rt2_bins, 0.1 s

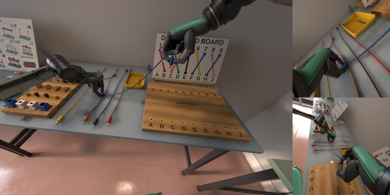R 509 -167 1026, -19 23 -95, 77 64 0, 2, tips 18 33 107, 18 56 109, 6 45 63, -10 43 56, -22 42 51. L 636 125 815, 1 -1 -100, -94 33 -1, 0, tips 15 -35 124, 16 -58 125, 7 -44 67, -9 -40 59, -21 -39 54. Base. Camera 215 -18 1163, 71 -18 -69, -19 -98 6

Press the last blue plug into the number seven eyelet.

0 128 128 128 128 128 128 255 128 128 128 128 128 128 128 128 128 128 128 128 128 128 128 128 128 131 128 128 128 254 128 128 128 128 128 128 128 128 127 128 127 128 128 128 128 128 128 128
